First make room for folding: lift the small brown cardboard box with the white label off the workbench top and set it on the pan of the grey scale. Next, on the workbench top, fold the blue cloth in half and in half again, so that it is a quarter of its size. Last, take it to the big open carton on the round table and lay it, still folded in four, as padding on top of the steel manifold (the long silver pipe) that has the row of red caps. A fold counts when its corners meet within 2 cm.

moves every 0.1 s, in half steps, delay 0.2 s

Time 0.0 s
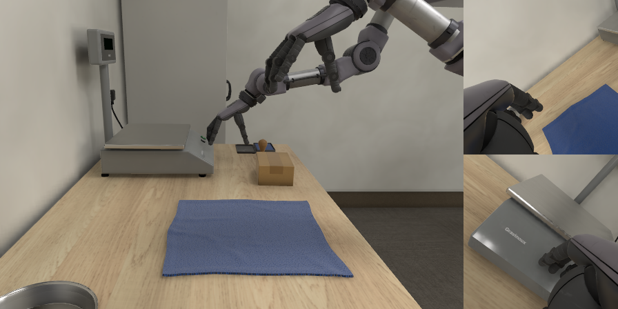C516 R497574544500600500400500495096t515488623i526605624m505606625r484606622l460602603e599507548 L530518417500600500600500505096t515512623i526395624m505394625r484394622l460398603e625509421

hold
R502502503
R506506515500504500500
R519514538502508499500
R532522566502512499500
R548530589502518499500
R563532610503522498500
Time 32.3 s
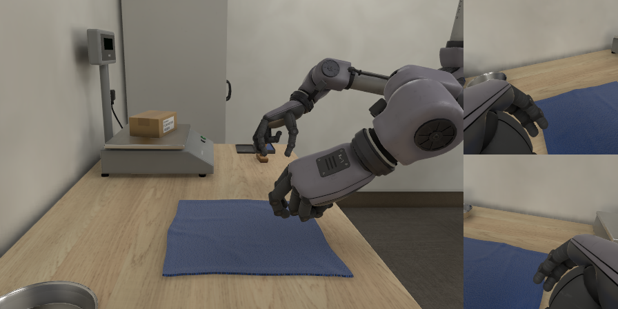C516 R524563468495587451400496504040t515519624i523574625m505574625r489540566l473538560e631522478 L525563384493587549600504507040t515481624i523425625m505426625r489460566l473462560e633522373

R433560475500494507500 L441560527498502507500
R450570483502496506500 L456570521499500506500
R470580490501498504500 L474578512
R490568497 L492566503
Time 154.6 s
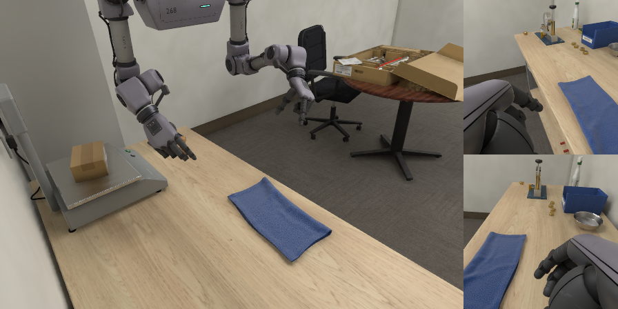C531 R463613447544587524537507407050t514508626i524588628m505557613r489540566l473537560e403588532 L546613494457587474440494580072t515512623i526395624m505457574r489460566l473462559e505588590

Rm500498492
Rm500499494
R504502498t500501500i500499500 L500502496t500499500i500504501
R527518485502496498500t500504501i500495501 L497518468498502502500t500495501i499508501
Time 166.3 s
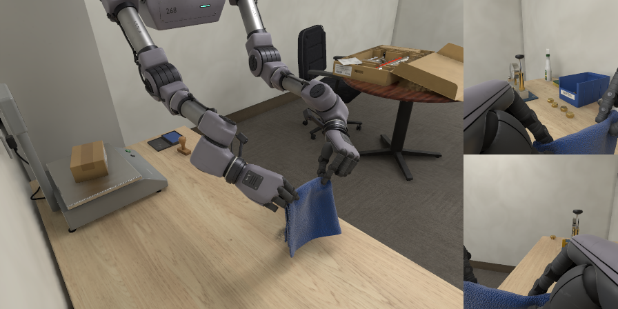C531 R532619394565574517554471421001t515531624i521550625m505545562r488543556l472540551e449568473 L555619410454576453459529586001t515469624i521451625m505455563r488457556l472460551e527571521

hold
hold
R483518523496500496500 L485518523498500496500
R466534544494500494500 L468534545496498494500
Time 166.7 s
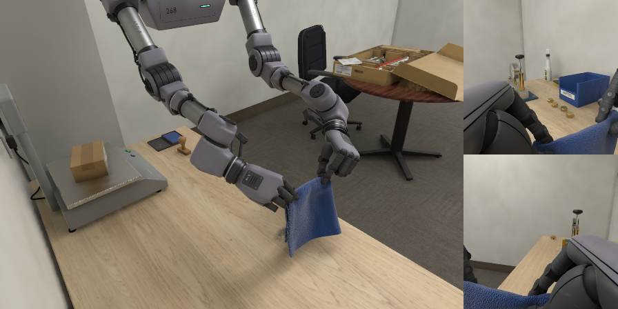C531 R532619394565574517554471421001t515531624i521550625m505545562r488543556l472540551e449568473 L555619410454576453459529586001t515469624i521451625m505455563r488457556l472460551e527571521

R453544564496500496500 L453544566496498496500
R455530564 L455532562
R459522564498500498500 L459522562
R455526566 L455526566
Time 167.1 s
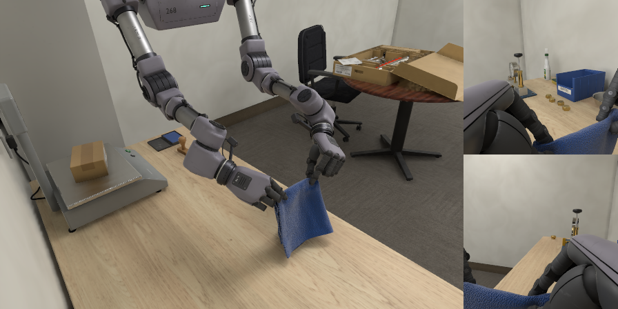C531 R525625403567573514553467422001t515531624i521550625m505545562r488543556l472540551e444576481 L549625419457576451459532585001t515469624i521451625m505455563r488457556l472460551e521578529

R457532564 L455530562
R459534560 L458534558
R460542558 L460542558
R462548554502500500500 L462548556
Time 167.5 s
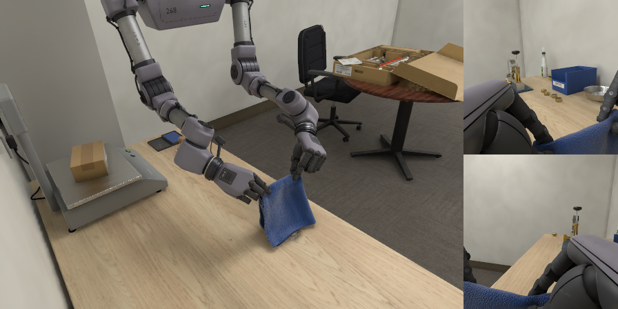C531 R516630416567573514553466422001t515531624i521550625m505545562r488543556l472540551e436584496 L540631432457576450459533585001t515469624i521451625m505455563r488457556l472460551e511585542

R464554550504500502500 L464554552502500502500
R466556548504498504500 L466556548504500504500
R468558545504498504500 L468558545504502504500
R468560545506500504500 L468560545506502506500
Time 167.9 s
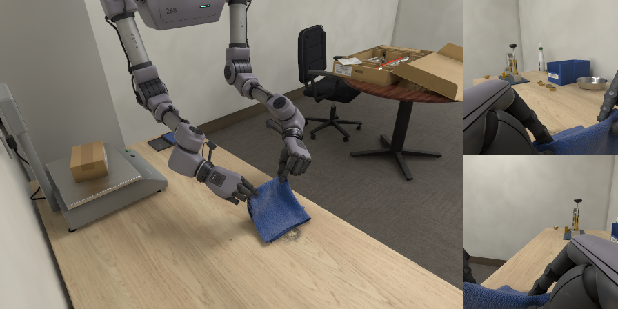C531 R509640427566573515553468421001t515531624i521550625m505545562r488543556l472540551e429588506 L532641443457576451459531585001t515469624i521451625m505455563r488457556l472460551e504587552

R468558549508500506500 L468560547508500506500
R468550547510500508500 L468550545510500508500
R472536539 L472536539
R477522529 L479520531504500502500i499513495
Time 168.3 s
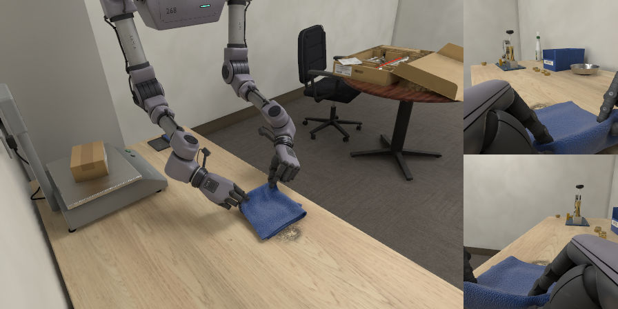C531 R502652437564575518554474420001t515531624i521550625m505545562r488543556l472540551e425589511 L526653453454576455458526587001t515468624i521451625m505455563r488457556l472460551e502588558

R485512523 L485512523
R489508517 L489508517t501488497
R494504510 L492506510t502486497i499513495
hold
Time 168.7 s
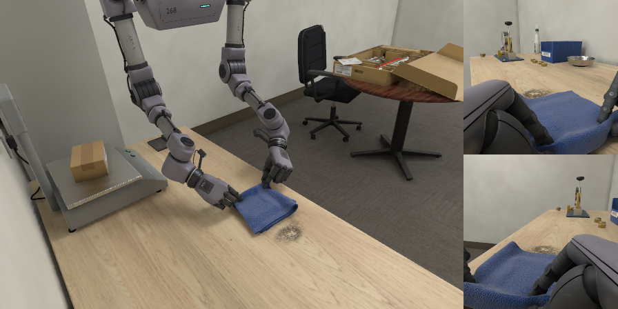C531 R498657443562576520555476420001t515531624i521550625m505545562r488543556l472540551e422590515 L522657459453577457457523588000t515469624i520452625m505455563r488457556l472460551e498589562

L500500500i499513494
hold
hold
Ri499487495
Rt501509498i499493497m500499502r500499501l500500501 Lt501492497i499509496m500500502r500501502l500500501
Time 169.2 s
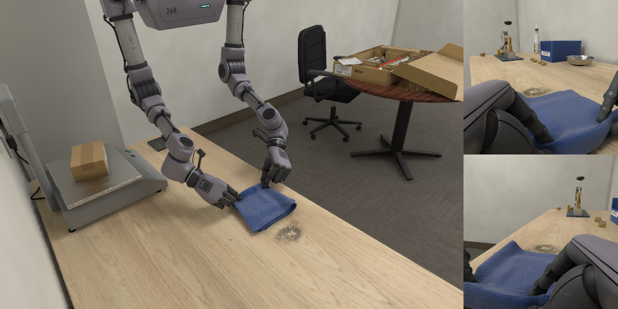C531 R497657443562575520555476420001t515531624i521550625m505545562r488543556l472540551e421590516 L521657460452577457457523588000t515467624i521450625m505455563r488457556l472460551e498589563

Rt501501499i501507500m500499507r500499505l500499504 Lt501501499i501494500m500501506r500501505l500501504
Rt501493500i502519500m500500508r500497509l501497506 Lt501509500i502482501m500503509r500504507l501503506
Rt501491500i502520500m500501507l501497506 Lt501510500i502480500m500501508r500502507l501502506
Rt500491500i502517499m500500506r500499505l500499505 Lt500510500i502481499m500500506r500501505l500501505
Rt500496500i501506500m500499504r500500502 Lt500504500i501490499r500499503
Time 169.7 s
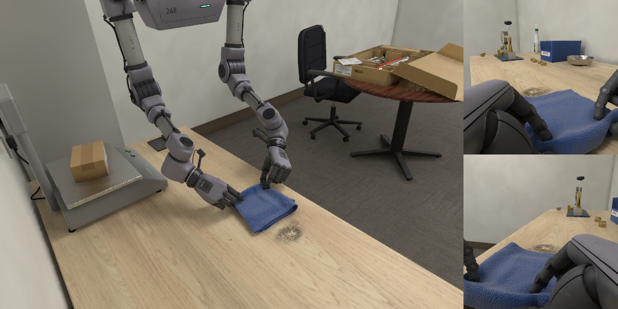C531 R497657444562576520555476420010t515528624i522561625m505544569r489540563l473538555e421590516 L521657460452577457457523588008t515472624i522440626m505457570r489460562l473462556e498589563

Rt500499500 Li500498500
Lt500498501i500498501r500500501
Ri500499500 Lt500493500i500503500m500500499
Lt500489498i499507498m500500497r500500497l500500498
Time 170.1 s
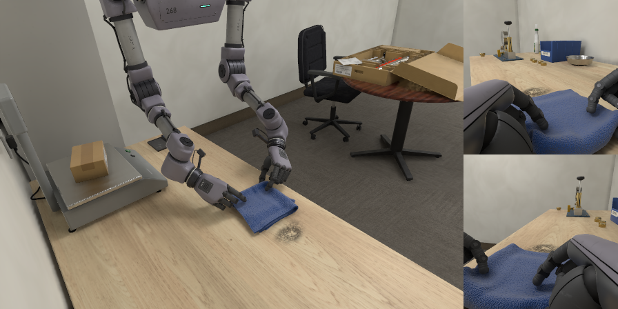C531 R497657443562576520555476420021t515522624i523571625m505544574r489540566l473538559e421590516 L521657460452577457457523588021t515478624i523427625m505457574r489460566l473462559e498589563

Lt500488497i499511498
Lt500493498i499506499m500500497l500500497
R498498500t500499500i500502500 Lt500499500i500501500m500500497r500500497
R480480503502500502500t500497500i500503500 L505478522t500503501i500498501m500500498r500500499
